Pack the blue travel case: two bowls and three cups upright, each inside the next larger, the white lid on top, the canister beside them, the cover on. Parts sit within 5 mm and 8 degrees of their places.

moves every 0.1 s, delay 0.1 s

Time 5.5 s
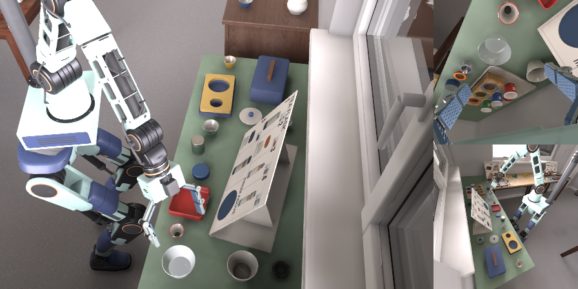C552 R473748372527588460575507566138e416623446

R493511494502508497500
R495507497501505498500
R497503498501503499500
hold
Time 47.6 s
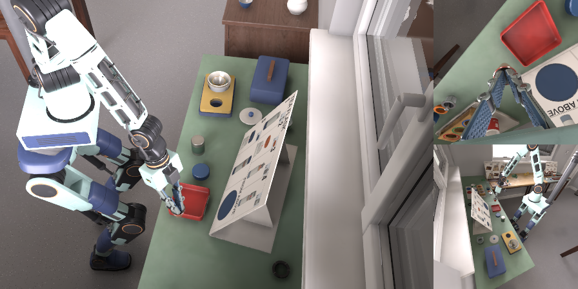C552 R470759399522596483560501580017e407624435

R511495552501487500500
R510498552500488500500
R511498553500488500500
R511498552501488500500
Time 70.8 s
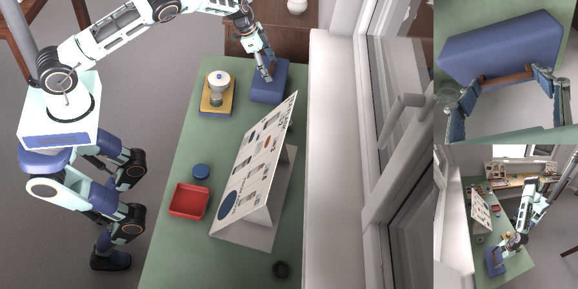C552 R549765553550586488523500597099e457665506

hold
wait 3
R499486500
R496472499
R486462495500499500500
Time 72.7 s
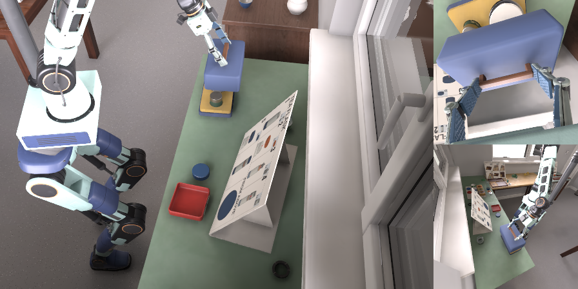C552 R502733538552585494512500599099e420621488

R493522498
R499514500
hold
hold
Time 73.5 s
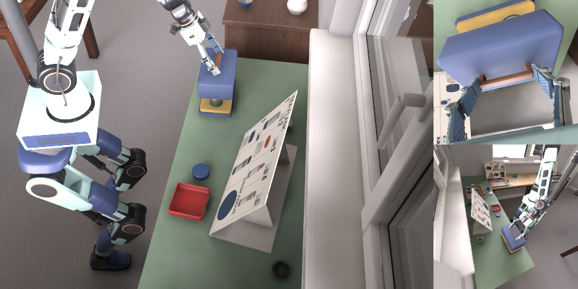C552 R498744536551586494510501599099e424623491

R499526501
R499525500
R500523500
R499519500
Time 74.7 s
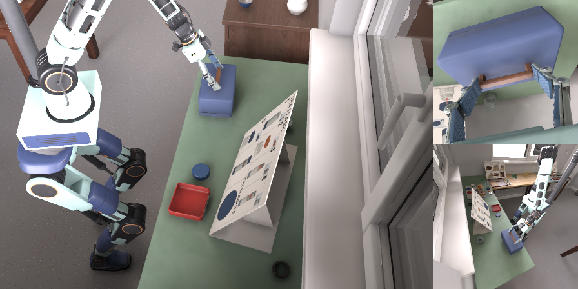C552 R497760536551586494509501600101e432630497

hold
hold
hold
R499488500
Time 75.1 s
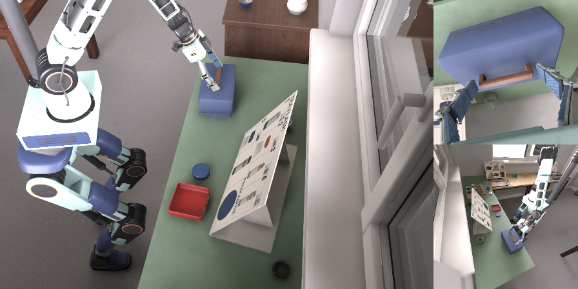C552 R498761536551586494509502600116e432630497

R498475499
R492466496
R486465493
R481467490
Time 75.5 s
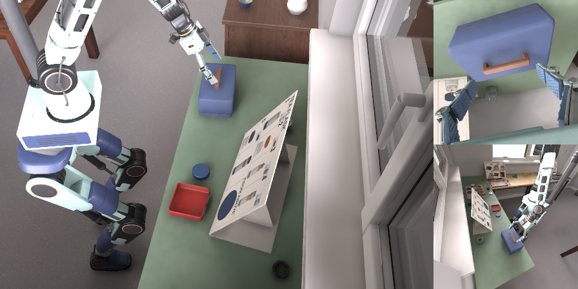C552 R495749535551586494509502600116e426625493

R478471488
R479476488
R482482490
R489491494
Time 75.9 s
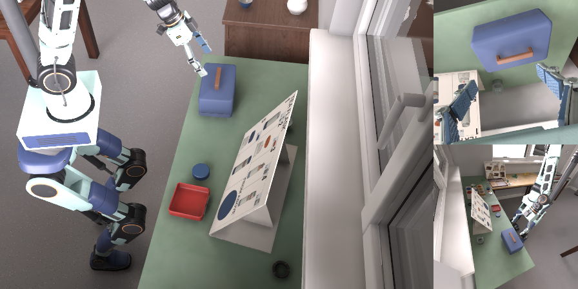C552 R486737530551586494509501600116e411617487

hold
R500501500
hold
hold
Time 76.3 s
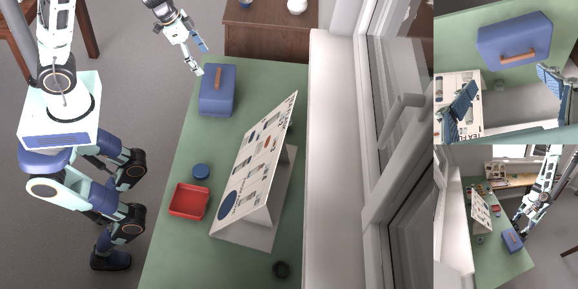C552 R484735529551586494509502600116e407615485

hold
hold
hold
hold
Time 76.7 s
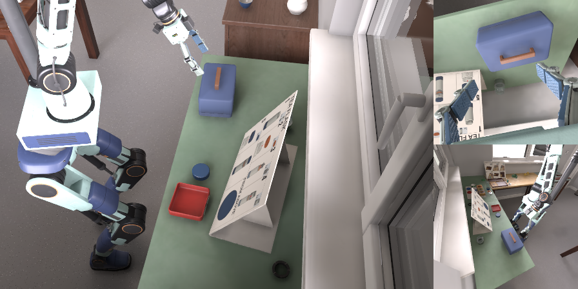C552 R484736529551586494509502600116e407615485

hold
hold
hold
hold
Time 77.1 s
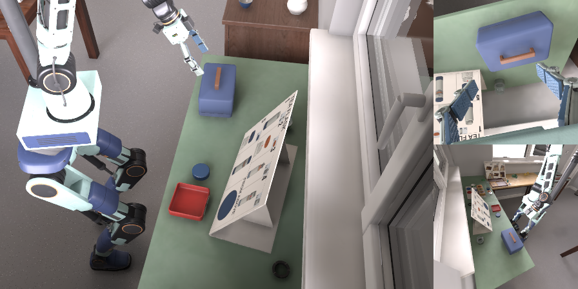C552 R484736529551586494509502600116e407615485

done
